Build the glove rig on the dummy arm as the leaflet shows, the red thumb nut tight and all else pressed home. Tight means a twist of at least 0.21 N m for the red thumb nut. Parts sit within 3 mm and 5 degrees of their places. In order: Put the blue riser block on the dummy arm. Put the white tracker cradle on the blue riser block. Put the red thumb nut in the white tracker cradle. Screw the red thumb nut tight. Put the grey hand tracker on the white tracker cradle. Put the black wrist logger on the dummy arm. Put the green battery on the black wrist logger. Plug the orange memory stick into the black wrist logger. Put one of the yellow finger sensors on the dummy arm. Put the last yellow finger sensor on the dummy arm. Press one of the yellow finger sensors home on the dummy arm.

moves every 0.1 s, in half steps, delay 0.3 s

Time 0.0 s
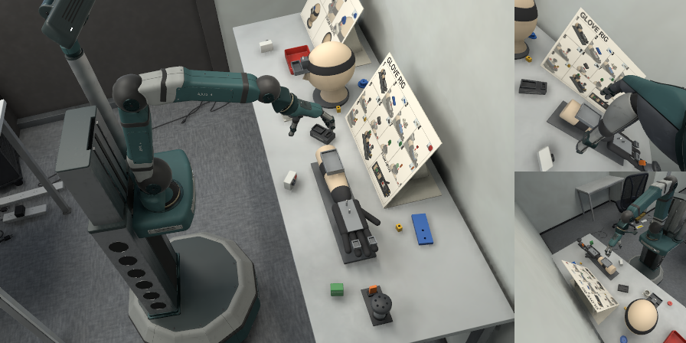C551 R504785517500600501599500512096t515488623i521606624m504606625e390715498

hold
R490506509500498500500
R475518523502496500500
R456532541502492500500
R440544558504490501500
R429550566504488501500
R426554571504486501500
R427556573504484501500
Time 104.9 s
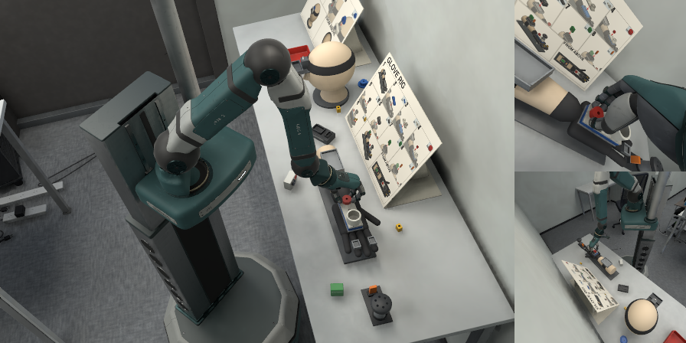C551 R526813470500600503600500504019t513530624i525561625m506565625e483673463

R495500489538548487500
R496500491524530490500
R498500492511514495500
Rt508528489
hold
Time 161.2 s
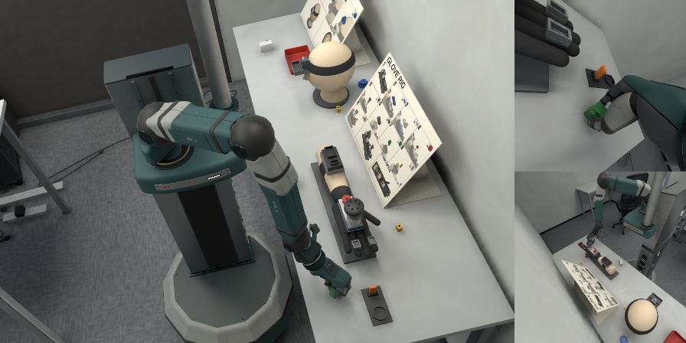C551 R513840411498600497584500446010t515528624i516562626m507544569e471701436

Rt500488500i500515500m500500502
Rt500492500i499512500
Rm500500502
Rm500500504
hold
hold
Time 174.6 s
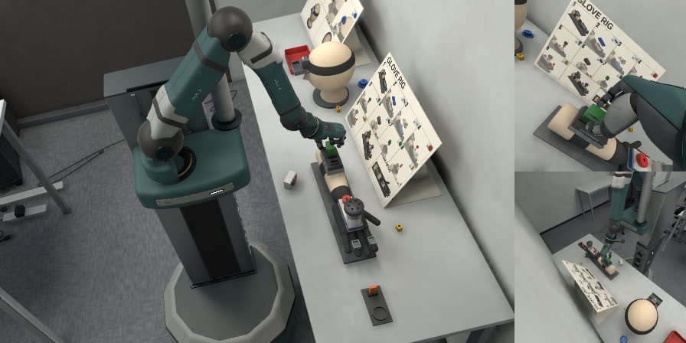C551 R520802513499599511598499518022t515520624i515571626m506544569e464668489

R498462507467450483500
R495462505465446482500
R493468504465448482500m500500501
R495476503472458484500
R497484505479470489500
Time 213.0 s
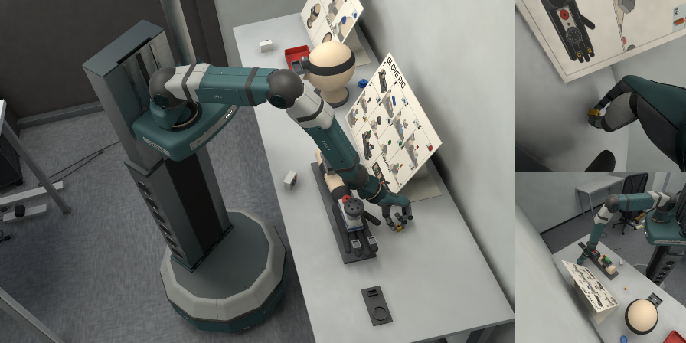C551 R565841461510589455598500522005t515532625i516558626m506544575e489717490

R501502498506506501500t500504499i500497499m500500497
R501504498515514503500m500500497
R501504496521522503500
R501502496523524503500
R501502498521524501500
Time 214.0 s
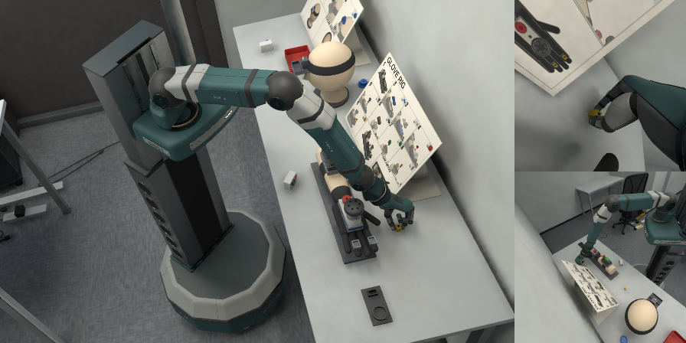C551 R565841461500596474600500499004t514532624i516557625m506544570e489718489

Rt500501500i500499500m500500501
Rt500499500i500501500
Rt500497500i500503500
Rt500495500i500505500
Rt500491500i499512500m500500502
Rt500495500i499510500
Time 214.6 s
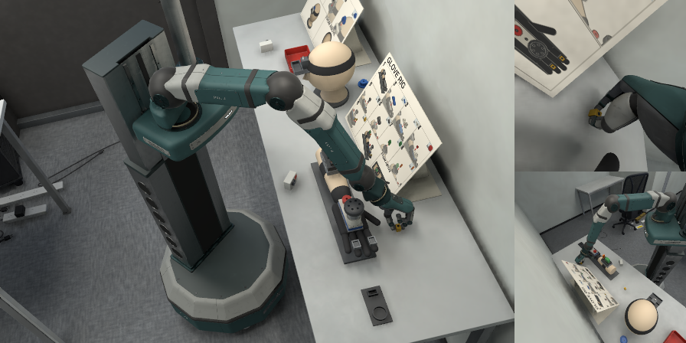C551 R565841461500597474600500498005t515531624i516558626m506544569e489718488

Ri499506500m500499503
Rm500500502
Rm500500502
Rt501500500m500501502
R500496500494494499500
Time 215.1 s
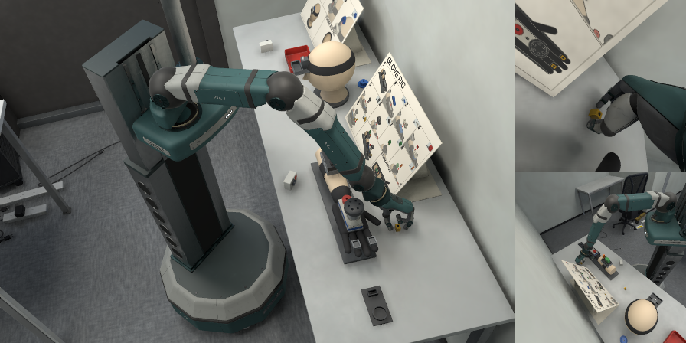C551 R565841461499597474600500498018t514524624i515569625m506543572e489718488

R500492502490488500500
R499494502m500500501
hold
hold
hold
hold
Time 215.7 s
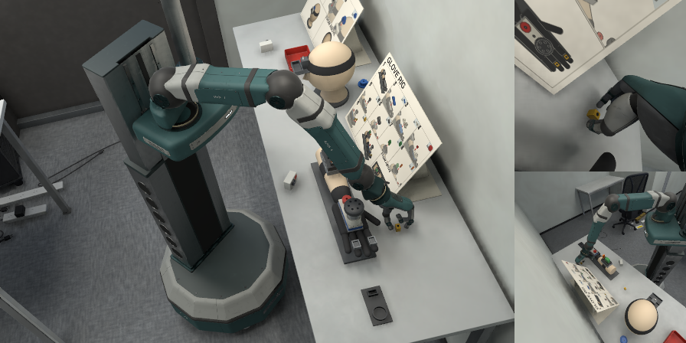C551 R565840461501595470600500504018t515524624i515570626m506544574e489717489

R496500501489488498500t500501501
R494502501481480498500
R494502501485486499500t500501500
R498502500496494499500
R500500500
R500500500500500500500
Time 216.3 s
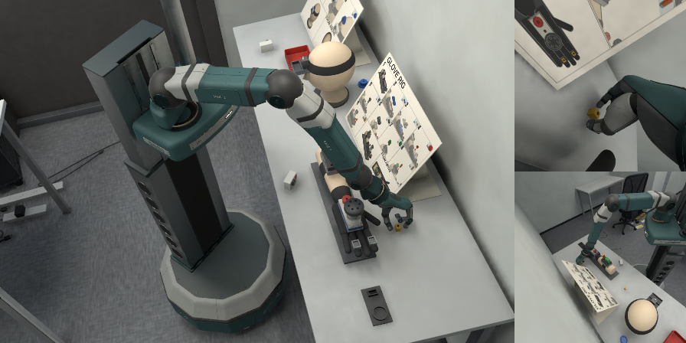C551 R565840461504593464599500511017t515524625i515569626m506543574e489716489

Rt500504500i500494500
hold
Ri500494500
Rt500504500i501494500
Rt500504500i501494500
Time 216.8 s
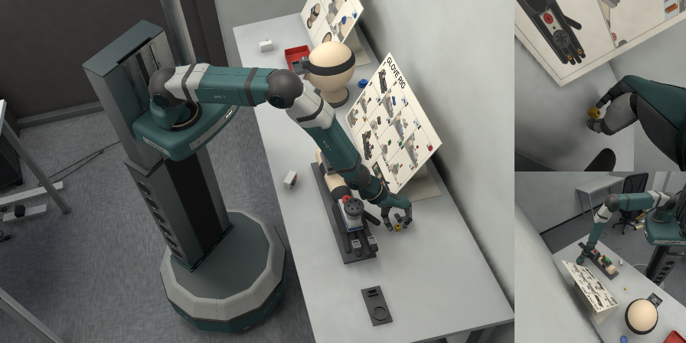C551 R564841461505592462599500513014t515527624i515567626m506543574e489716489

Ri501494500
Rt499504500i500494500
Rt499500500i500496500
Rt500504499i500495498m500500499
Ri501496498m500500497
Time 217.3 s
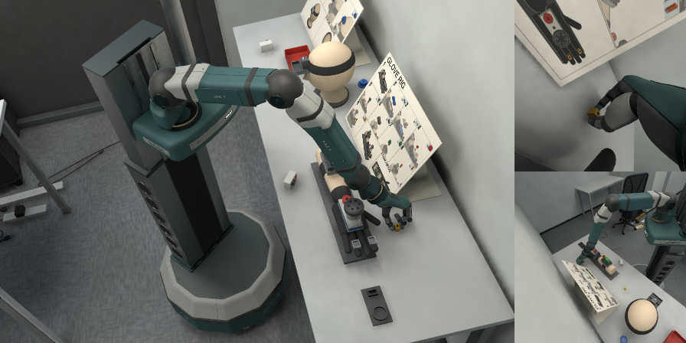C551 R564841461505592462599500513005t516532624i516559626m506544574e489716489

Rt501507498i501495498
R500502500506506501500m500500497
R501504498513514501500t501506499m500500497
R501504496515518501500i501494499m500500497
R501504496515516501500
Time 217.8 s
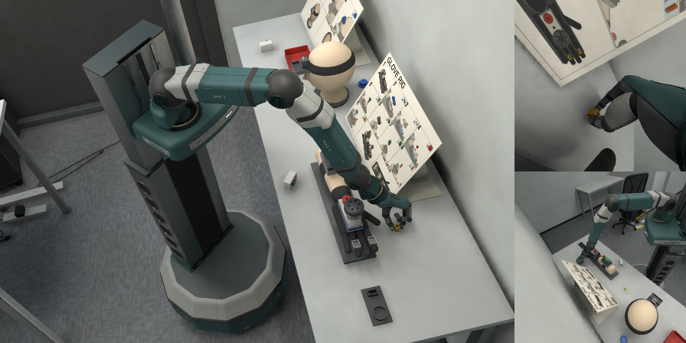C551 R564841461505593462599500513003t515532624i516557626m506544572e489716489

R500504498511512502500
R500504498504504501500
hold
hold
Rt501504499i500496499
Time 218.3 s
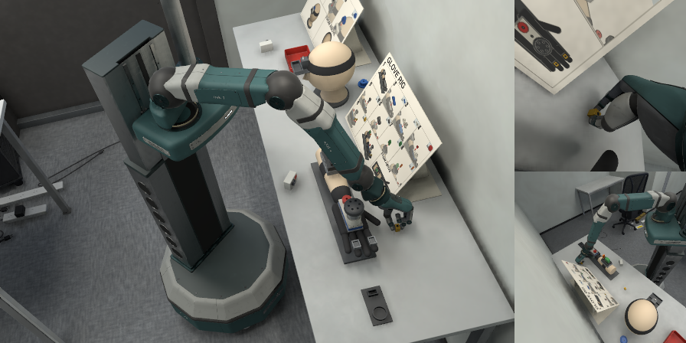C551 R565841461500596472600500500003t514532625i516557626m506544569e488717488

Rt500501500i500499500
Rt500499500i500501500
Rt500497500i500503500
Rt500495500i500505500
Rt501489500i499514499m500500502
Rt501494500i499513499
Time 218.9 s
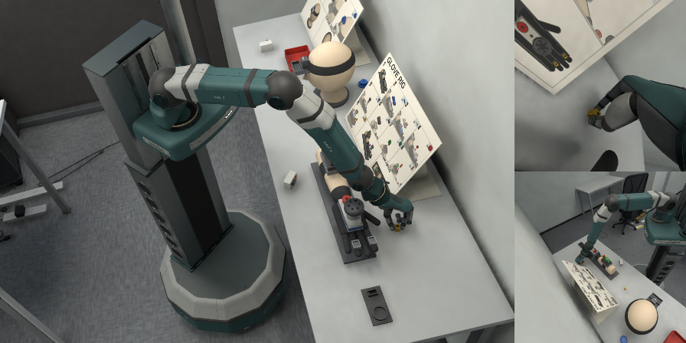C551 R565841460500596472600500501005t514531625i516558626m506544569e488717488

Rt500498500i499508499m500500502
Rt500502500i500501500m500500502
Rm500500502
Ri500498500m500500502
R498496500498496500500m500500502
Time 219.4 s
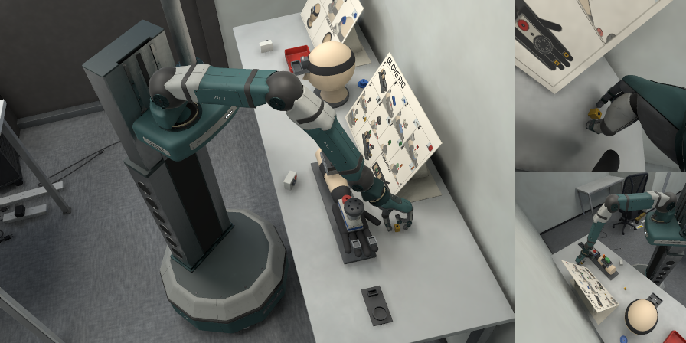C551 R565841460500596472600500500018t515524625i515570625m506544571e489717488

R498492500496494499500m500500502
R500494500496494499500
R500498500
R500500500500500500500
hold
hold
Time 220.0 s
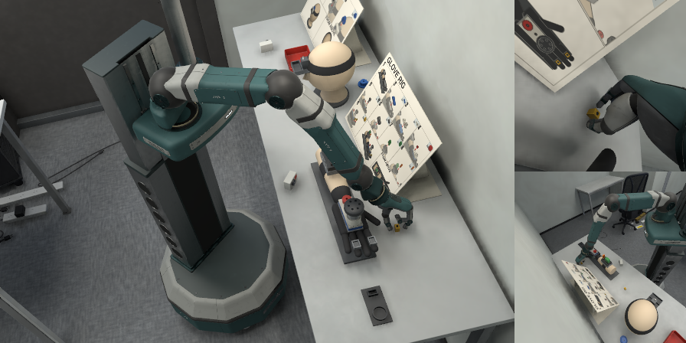C551 R564840460501595470600500503017t515524625i515569625m506543574e488716488

R497500503494492499500
R495500503487486499500
hold
hold
hold
Rt500506500i500495500
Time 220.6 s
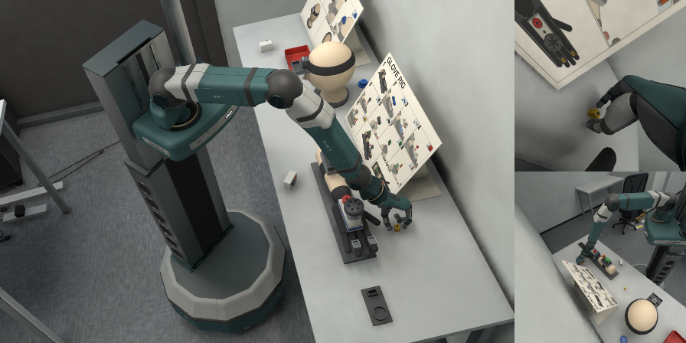C551 R564840461503594466600500508017t515524625i515569625m506543574e488716489

hold
Rt500506500i500495500
Rt500506500i500495500
Rt500506500i500495500
Rt500506500i500495500
Rt500506500i501494500
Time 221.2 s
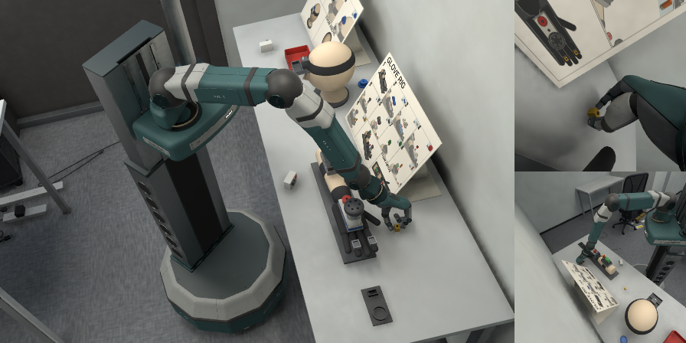C551 R564840461504594465600500510009t515530625i515565625m506543574e488716489

Rt500504499i500496499
Rt501508497i502492497m500500498
Rt501513495i502487495m500500497
Rt501514495m500500497
Rt501515495i502487495m500500497
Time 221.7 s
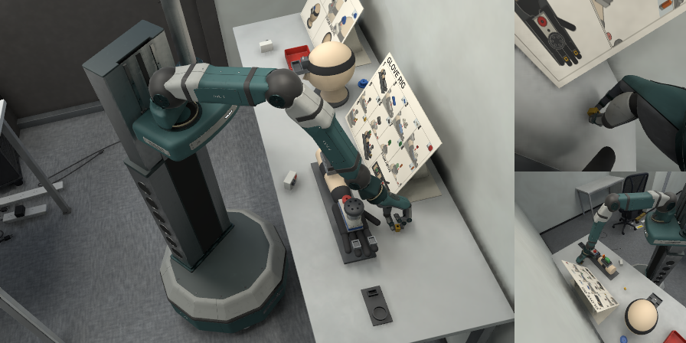C551 R564840461504594465600500510002t515535625i515560626m506544574e488716489

Rm500500497
Rm500500497
Ri502487496m500500497
R500496500
R500474500m500500497
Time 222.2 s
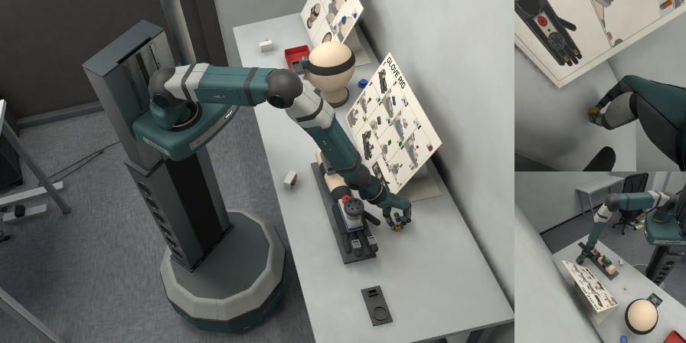C551 R564840461504594465600500510001t515536625i516559625m506544570e488716489

R498448500
R496418511505504503500t502514495i502486495m500500497
R496402526514510505500
R489414550529522510500
R480440573540536513500m500501498
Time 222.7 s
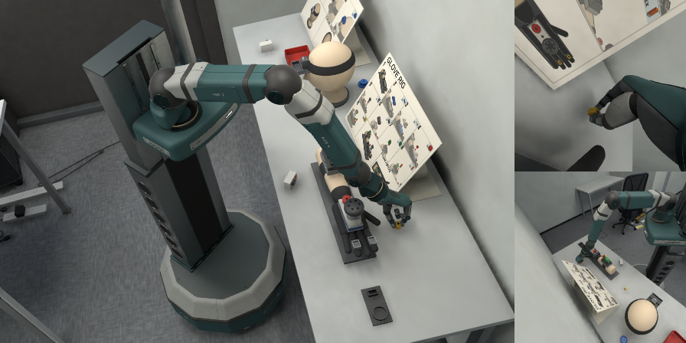C551 R564835461504593465600499510001t515536624i516560626m507544566e488711489

R475462586543542518500
R474476590542544521500
R475482594541546523500
R476484596537548524500
R477482594531548526500
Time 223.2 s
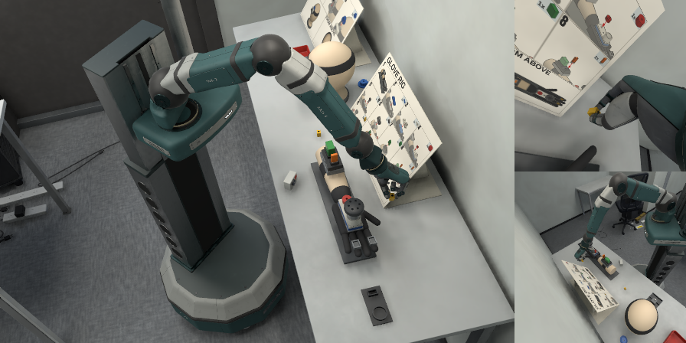C551 R560817476490599490599508488001t515536624i516560625m507545563e483693496

R475482592527548526500
R472482589523550527500
R469482586519550528500
R462484581513550530500
R453484579509550531500
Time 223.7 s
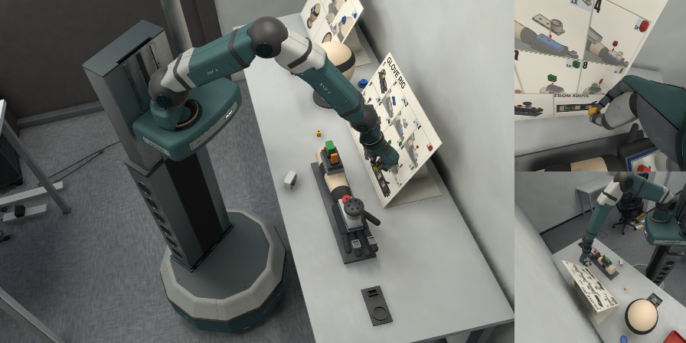C551 R553812501474592528582536455001t515536624i516560625m507545562e482688505

R442486576505552530500
R431490572501552531500
R426490569497550530500
R424488568493548530500
R424488568487546530500
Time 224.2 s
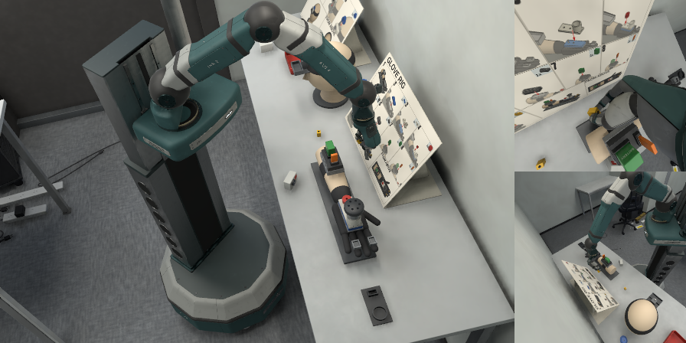C551 R540807525472580553537560429001t515536624i516560625m507545562e480682518

R424488570483544531500
R425488571478542528500
R425486571474538527500
R426486571471534523500
R428484569466532521500t503513496
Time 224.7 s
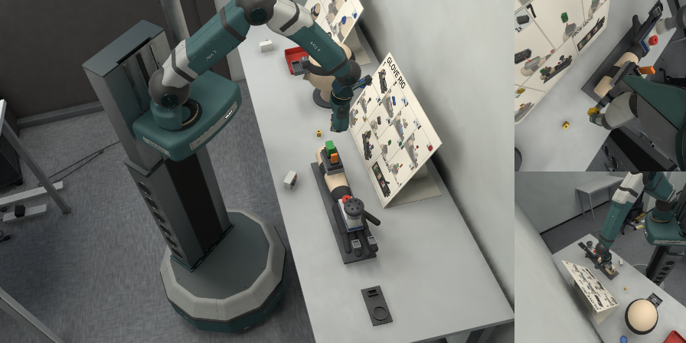C551 R522804542475578557493557418001t515536624i516560625m507545562e476679527

R426484569461528518500
R428484569459526516500
R428488569455522511500
R435496563457518508500
R455516544468510505500
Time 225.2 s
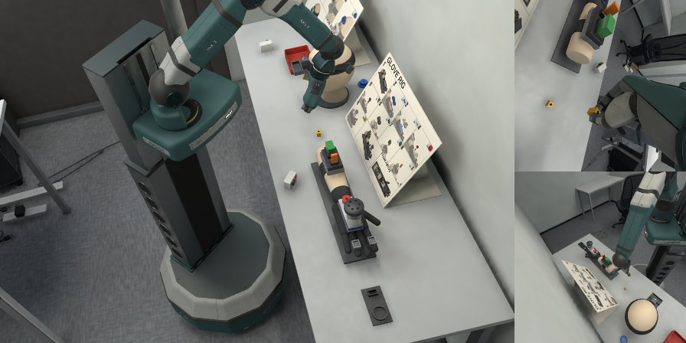C551 R502801561475588541457528414001t516536624i516559625m507545562e471678543

R478534520484504502500
R495530503494502501500
R500512498
hold
hold
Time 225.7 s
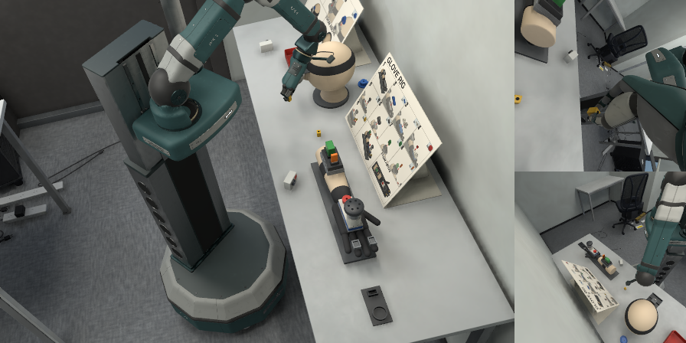C551 R488803574474595515445498417001t516536624i516559625m507545562e468684559

hold
R501500498 B500500498
B500500490
B500500477
B500500463
